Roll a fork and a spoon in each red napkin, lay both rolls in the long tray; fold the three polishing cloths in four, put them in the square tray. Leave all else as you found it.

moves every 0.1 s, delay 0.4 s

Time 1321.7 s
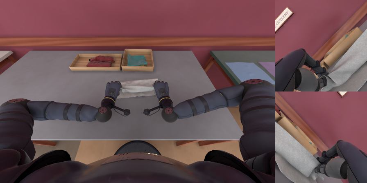C554 R527616343505569572479430568000t516543626i525552626m508552627r490543556l478541551e604571300 L468616343500570572479570432000t515465625i524452625m508451627r490457556l478459551e383584288 E500554

R500500500
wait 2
R500495505499500500500 L499495505499500500500
R500490510498500500500 L499490510498500500500e499488506
R499486514496500500500 L499486514496500500500
R499483517495500500500e502482502 L500483517495500500500
R499482518495500500500e501479503 L499482518495500500500
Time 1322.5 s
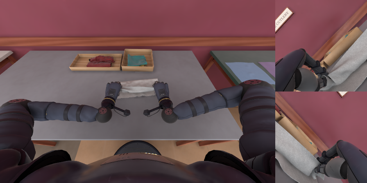C554 R527617343505569572479430568000t516543626i525552626m508552627r490543556l478541551e604571300 L468617343500570572479570432000t515465625i524452625m508451627r490457556l478459551e383584288 E500554

R499483518495500500500 L499483519495500500500
R500485520495500500500 L499484520495500500500
R500487521495500500500 L500486522495500500500
R500488522494500500500 L500488523494500500500
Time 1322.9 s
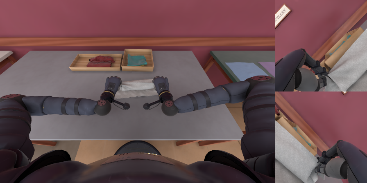C554 R526611349505573569479434572000t516543626i525552626m508552627r490543556l478541551e605565301 L468611349500574568479566428000t515465625i524452625m508451627r490457556l478459551e383578291 E500554

R499488523494500500500e498483503 L499489523494500500500
R499488523494500500500e496483504 L498489523494500500500
R499489523494500500500e497485503 L499489523494500500500e502493505
R499491523494499500500e496487503 L500490524494500500500e505485509
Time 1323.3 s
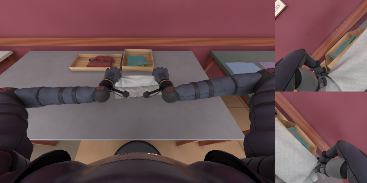C554 R526605357505578563479440577000t516543626i525552626m508552627r490543556l478541551e606558301 L468605358500579562479560423000t515465625i524452625m508451627r490457556l478459551e383572294 E500554

R500492524495499500500e495490503 L500493524494500500500
R500495525495500501500e494493504 L499495525495500500500
R499498525495500501500e491493506 L499498525495500500500
R499499525495500500500 L499500525495500500500
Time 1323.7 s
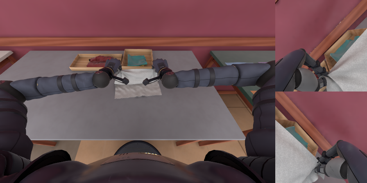C554 R526601368506584555479447583000t516543626i525552626m508552627r490543556l478541551e605551303 L467600368500584554479553418000t515465625i524452625m508451627r490457556l478459551e385568297 E500554

R500501524495500500500 L499501525496500500500
R500501525495500500500 L500501525496500500500
R500501524495500500500 L500501524495500500500
R500501518497500500500 L499500519
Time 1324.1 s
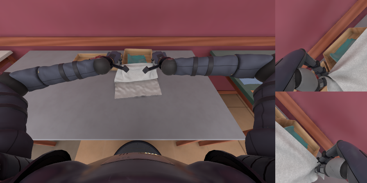C554 R525598379505588548479454586000t516543626i525552626m508552627r490543556l478541551e601546305 L467598379500589546479545413000t515465625i524452625m508451627r490457556l478459551e388561301 E500554

R500500511498500500500 L499500512498500500500
R500499505 L500500505
hold
hold
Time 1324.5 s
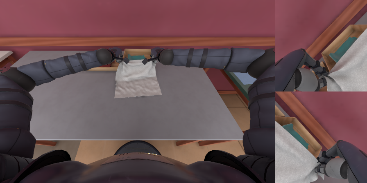C554 R525599389505592540479462590000t516543626i525552626m508552627r490543556l478541551e596545308 L467599390500592539479538410000t515465625i524452625m508451627r490457556l478459551e393560306 E500554

hold
hold
hold
R500500494501500500500e502498499 L500500494501500500500e498498499
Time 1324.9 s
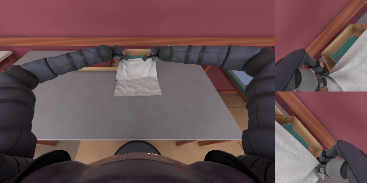C554 R525599392505592538479464591000t516543626i525552626m508552627r490543556l478541551e595545309 L467599393500593537479537409000t515465625i524452625m508451627r490457556l478459551e395559307 E500554

R500499488502500500500e505498497 L500499488502500500500e494499496
R500498483503500500500e508500495 L501498483503500500500e492502494
R500498479504500500500 L501498480504500500500e491503493
R501499478504500500500 L501499479504500500500
R500501479504500500500 L501501478504500500500
R500503479504500500500 L500502479504500500500
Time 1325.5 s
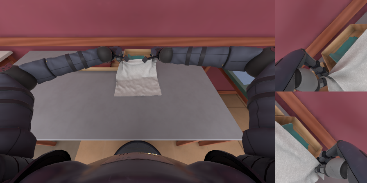C554 R525599390505592540479462590000t516543626i525552626m508552627r490543556l478541551e596545308 L467599391500592539479538410000t515465625i524452625m508451627r490457556l478459551e393559306 E500554

R500504479504500500500 L500503479504500500500
R500504479505500500500 L500504479505500500500
R500504479505500500500e504504497 L500505479505500500500
R500505479504500500500 L500506479504500500500
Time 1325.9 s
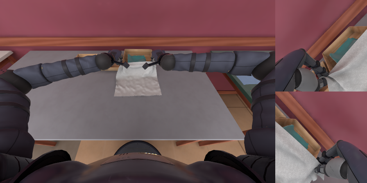C554 R525599381505589546479456587000t516543626i525552626m508552627r490543556l478541551e600546306 L468599382500589545479544413000t515465625i524452625m508451627r490457556l478459551e389561303 E500554

R500506479504500500500 L500506480504500500500
R500508480505500500500 L500508480505500500500e496507494
R500509480505500500500 L500509480505500500500
R500510480505500500500 L501509481505500500500
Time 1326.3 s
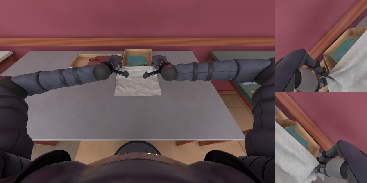C554 R525600372505585552479450584000t516543626i525552626m508552627r490543556l478541551e603550304 L467600372500586551479550416000t515465625i524452625m508451627r490457556l478459551e386565299 E500554

R500510481505500500500 L500510481505500501500
R500511482505500500500e499510500 L500511482505500501500
R501513482504500500500 L500512482504500500500
R500513483504500500500 L500513483504500500500
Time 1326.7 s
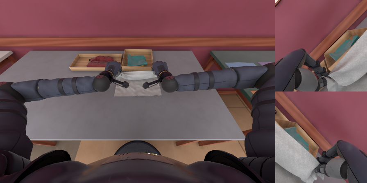C554 R525603363505581558479444580000t516543626i525552626m508552627r490543556l478541551e605554302 L467603364501582557479556420000t515465625i524452625m508451627r490457556l478459551e383569296 E500554

R500514483505501499500 L500514484505500500500
R500514483505500499500 L500514484505500500500e500512495
R500514484504500500500 L500514484504500500500e501511496
R500514484504500500500e495513500 L501514484504500500500e501512495
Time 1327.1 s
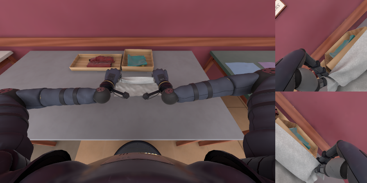C554 R525608355504577564479438576000t516543626i525552626m508552627r490543556l478541551e605560302 L468608355500577563479562424000t515465625i524452625m508451627r490457556l478459551e383575293 E500554

R500514485504500500500e496513500 L500514484504500500500
R500511488e495511500 L500511488
R500507492502500500500 L500507493501500500500
R500503497 L500503497501500500500
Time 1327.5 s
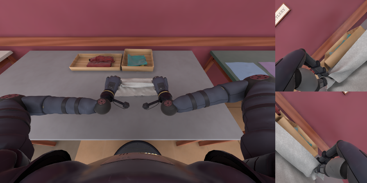C554 R525614347505572569479433571000t516543626i525552626m508552627r490543556l478541551e604567301 L468613349500573569479567429000t515465625i524452625m508451627r490457556l478459551e382580290 E500554

L500501499
hold
hold
hold
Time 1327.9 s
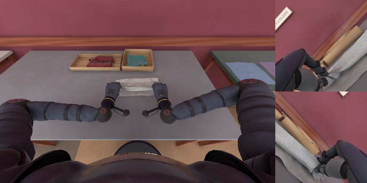C554 R525618342505569573479430568000t516543626i525552626m508552626r490543556l478541551e602572301 L468618343500570572479570432000t515465625i524452625m508451627r490457556l478459551e383584288 E500554

R500500498499500500500t501520493i496492497m498492495l500500501 L500500498499500500500t502481494i498507497m497508495l500500501
R501500496t500506497i498501499m498501497r500498503l500500503 L500499496t501492497i500497500m499498497r500502504l500500503
R501499496499500500500t499490499i499511500m499511499r500499505l501498507 L500499496499500500500t500504499i501486502m499486499r500503508l501502507
R500499496498500500500t499484499i500512499m499514499r500498506l500498504 L500499496498500500500t500509499i500483500m499484499r500501505l501502504
R499499496498500500500t499482499i500513499m499513500l500499502 L500499496t500512500i499483500m499486500r500500503l500501502
R500499496t500490499i500506499m500506500r500500502l500500502 L500499497499500500500t500507500i499493499m499494500r500500502l500500502
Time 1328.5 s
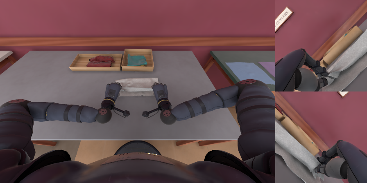C554 R525619342505569572479430568000t516543626i525552626m508552626r490543556l478541551e602572301 L468619343500570571479570432000t515465625i524452625m508451627r490457556l478459551e383584288 E500554

R500500497499500500500t500497500i500502500m500501500r500500502 L500500498t500502501m500498500r500501503
R500500499r500500502 L500500499r500500502
Rr500500502l501500501 Lt500499500r500500502l500500501
Rr500500502l501500501 Lr500500501
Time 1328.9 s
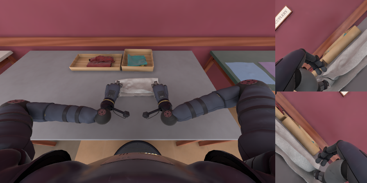C554 R525618340505571571479432570020t515530624i524565625m506566625r490540562l478539556e603572301 L468618341500571570479569430021t515471624i524435626m506435625r490459563l478460556e382584287 E500554

hold
L500500499499500500500
R500499498497500500500 L500499497496500500500
R500499495492500500500 L500498495493500500500
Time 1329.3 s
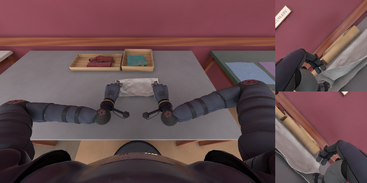C554 R525618339505571570479432570025t515527624i524567625m506567625r490540565l478540558e603572301 L467618340500572570479568430025t515473625i524433625m506433625r490460565l478460559e382584287 E500554

R500498492489500500500 L500497493489499500500
R500496491487500500500e505487500 L500496491487500500500
R500492492487500500500e505483501 L500493492487500500500
R500487494488500500500 L500488495488500500500
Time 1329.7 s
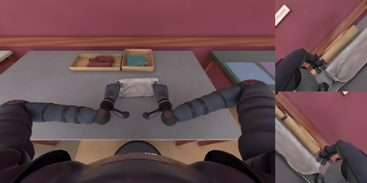C554 R525618339505572569479433572025t515527624i524567625m506567625r490540566l479539559e603572301 L468618340500574568479566428025t515473624i524433625m506433625r490460566l478461559e382584287 E500554

R500485496489500500500 L500484496489500500500
R501483497489500500500 L500483497489500500500e499481508
R500483497490500499500 L500483497490500500500e499480508
R500483497491500499500 L500483498491500500500
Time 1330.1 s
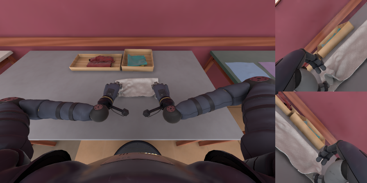C554 R525617335505584554479448583025t515527624i524567625m506567625r490540566l479539559e605566301 L467617336500585553479552417025t515473624i524433625m506433625r490460566l478461559e381580288 E500554

R500487498492500500500 L500487498492500500500
R500491499495500500500 L500491498495500501500
R500496499498500500500 L501495499498500500500
L501499500499500500500
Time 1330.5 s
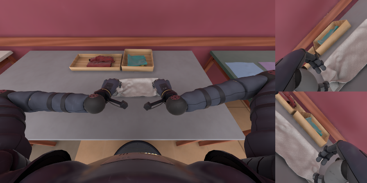C554 R525610333505592540479462590025t515527624i524567625m506567625r490540566l479539559e607558300 L467610334500592539479538410025t515473624i524433625m506433625r490460566l478461559e380572291 E500554

hold
hold
R500500500 L500504500504500499500t500505500i500495500m500495500
L501508499508501499500t500509500i500492500m500492500
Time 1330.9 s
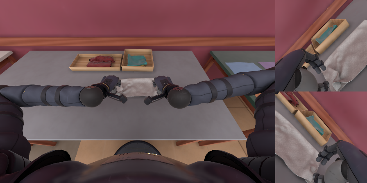C554 R525606332505595532479469593025t515527624i524567625m506567625r490540566l479539559e608554300 L468606333500595531479530407025t515473624i524433625m506433625r490460566l478461559e381569293 E500554

L502511499511501499500
L502512498513501498500t500504500
L503513497514501498500
L503514498514501498500
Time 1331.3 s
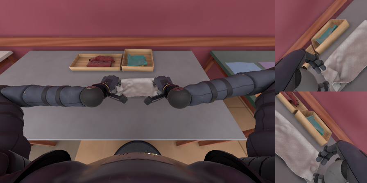C554 R525606332505595532479470593025t515527624i524567625m506567625r490540566l479539559e608554300 L468607333500594533479532408027t515474624i524432625m506432625r490460566l478461559e381570293 E500554

L502514502510501499500
L501513505e501505498
L500511510501500499500e501500501
L499507513
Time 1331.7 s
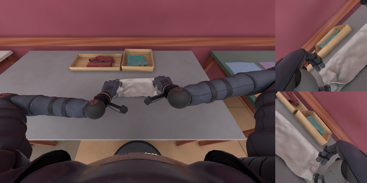C554 R525606332505595532479470593025t515527624i524567625m506567625r490540566l479539559e608554300 L469611333503587550479549416041t515481624i524425625m506425625r490460566l478461559e381577289 E500554

L499503514500500500500
L499501514
L499501511
L499500507
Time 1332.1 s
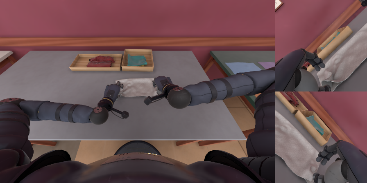C554 R525606332505595532479470593025t515527624i524567625m506567625r490540566l479539559e608555300 L469617335505582558479557421041t515481624i524425625m506425625r490460566l478461559e381581288 E500554

L499499504
hold
L500500500
hold
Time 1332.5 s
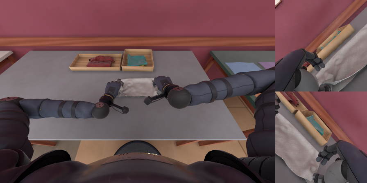C554 R525606332505595532479469593025t515527624i524567625m506567625r490540566l479539559e608554300 L469618341505582557479557421041t515481624i524425625m506425625r490460566l478461559e381580288 E500554

Lt500495500i500504500m500504500
L499501498t500494500m500505500
L498502496i500504500m500505500
L498502496t500496500i500504500m500505500
L498503496t500497500i500504500m500505500
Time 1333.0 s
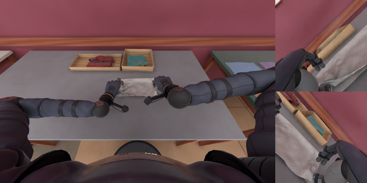C554 R525606332505595532479469593025t515527624i524567625m506567625r490540566l479539559e608554300 L469618342505582558479557421041t515481624i524425625m506425625r490460566l478461559e381580288 E500554

L498503496t500497500i500504500m500505500
L498503496t500496500i500504500m500505500
L498502496t500496500i500504500m500505500
L498502496t500496500i500504500m500505500
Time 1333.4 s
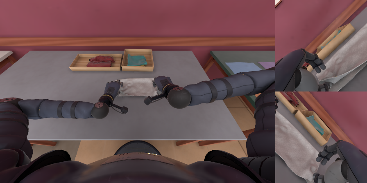C554 R525606332505595532479469593025t515527624i524567625m506567625r490540566l479539559e608554300 L468619341505582558479557421028t515475624i524431625m506432625r490460566l478461559e380580287 E500554

Lt500496500i500504500m500505500
Lt500496500i500505500m500505500
Lt500496500i500505500m500505500
Lt500496500i500505500m500505500
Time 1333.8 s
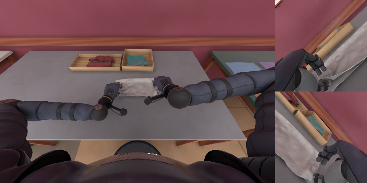C554 R525606332505595532479469593025t515527624i524567625m506567625r490540566l479539559e608555300 L467620339505582558479557421018t515470624i524436625m506438625r490460566l478461559e380581286 E500554

Lt500496500i500505500m500505500
Lt500496500i500505500m500505500
Lt500496500i500505500m500505500
Lt499495500i500506500m500505500
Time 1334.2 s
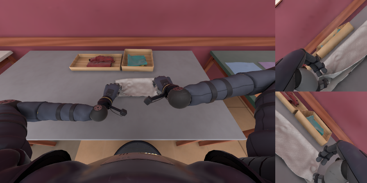C554 R525606332505595532479469593025t515527624i524567625m506567625r490540566l479539559e608554300 L467620339505582558479557421007t515466624i524442625m506445625r490460566l478461559e379581285 E500554

Lt499495500i500506499
Lt500493500
Lt500494498i499502499m500504498
L499500499t500489496i498505498m499506496r500500499
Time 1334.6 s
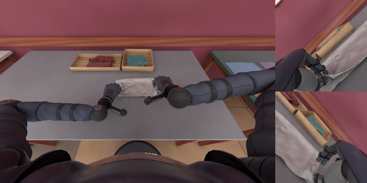C554 R525606332505595532479469593025t515527624i524567625m506567625r490540566l479539559e608554300 L467620339505582558479557421000t516462625i524448626m506450626r490460566l478461559e379581285 E500554

L497500497t501484494i497508497m499509495r500500497l501500497
L494499495t501481494i497508497m499509495
L493498495r500500497
L494499495t501482494r500500497l501499498e495494496
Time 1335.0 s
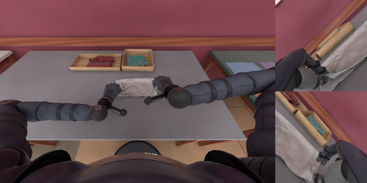C554 R525606332505595532479469593025t515527624i524567625m506567625r490540566l479539559e608554300 L467620339505582558479557421000t515462626i525450626m507451627r490460566l478461559e379581285 E500554

L495499496l501499498
L497499498r500500497l500500498
Ll500500498
Lr500499497l500500498
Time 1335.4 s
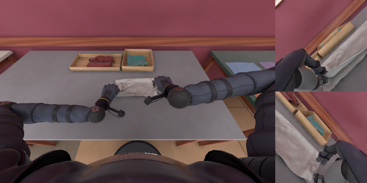C554 R525606332505595532479469593025t515527624i524567625m506567625r490540566l479539559e608555300 L465620337505582558479557421000t515461626i524450626m508451626r490460562l479460556e377580283 E500554

Ll500499498
Lr500499498
Lr500499498l500499499
Ll500499499
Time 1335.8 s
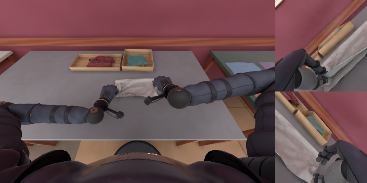C554 R525606332505595532479470593025t515527624i524567625m506567625r490540566l479539559e608555300 L463620336505582558479557421000t515461626i524450626m508451626r490460559l479460553e376579282 E500554

L500499501t501486495i498505498m498506497r499499500
L500498504t500499498i500493501m499493499r499500503l500500502
L501497506t500515499i501482501m500481499r500501508l501502506
L501496506t499521499i501477499m500480499l501502507
L501496505i500482499m499481500
L500497505r500500502l500501503
L500498504t500503500m499495500r500500502
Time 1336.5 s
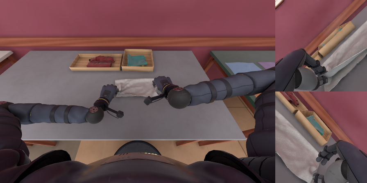C554 R525606332505595532479469593025t515527624i524567625m506567625r490540566l479539559e608555300 L463620337505582558479557421000t516461625i524448626m508449626r490458557l478458552e376579283 E500554

L500498502
hold
hold
hold
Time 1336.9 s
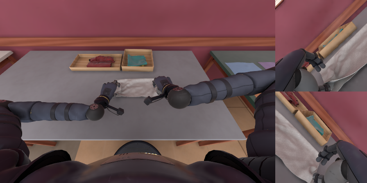C554 R525606332505595532479469593025t515527624i524567625m506567625r490540566l479539559e608555300 L464618339505582558479557421040t515481624i524426625m507426625r490459565l479460559e376578283 E500554

L496500499
L491501499
L487500499
L485499498
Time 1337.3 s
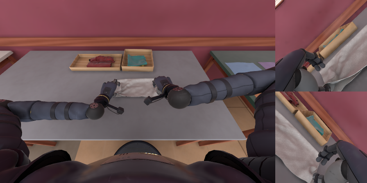C554 R525606332505595532479469593025t515527624i524567625m506567625r490540566l479539559e608555300 L464618340505582558479557421042t515482624i524425625m506425625r490459566l479461560e376578284 E500554

L484498498
L484497499
L486493499
L490489499498501500500
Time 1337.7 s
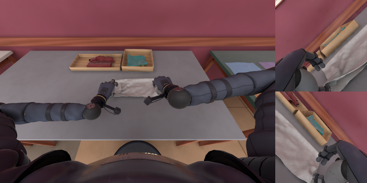C554 R525606332505595532479469593025t515527624i524567625m506567625r490540566l479539559e608555300 L459618339505582558479557421042t515482624i524425625m506425625r490459566l479461560e374576280 E500554

L496487502493504501500
L502487505489507501500
L505488506487508501500e498478504
L505489506487508501500
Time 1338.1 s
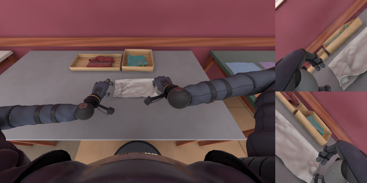C554 R525606332505595532479469593025t515527624i524567625m506567625r490540566l479539559e608555300 L453616339505582557478557420042t515482624i524425625m506425625r490459566l479461560e369572274 E500554

L505489506487508501500
L506489505487508501500
L505491504490506501500
L503494503493503500500
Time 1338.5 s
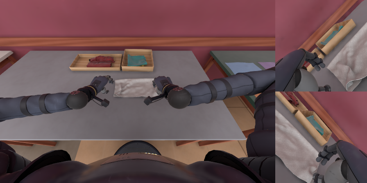C554 R525606332505595532479469593025t515527624i524567625m506567625r490540566l479539559e608555300 L454610340508590542469543415042t515482624i524425625m506425625r490459566l479461560e366564273 E500554

L502497501496502500500
L500499500499501500500
hold
hold
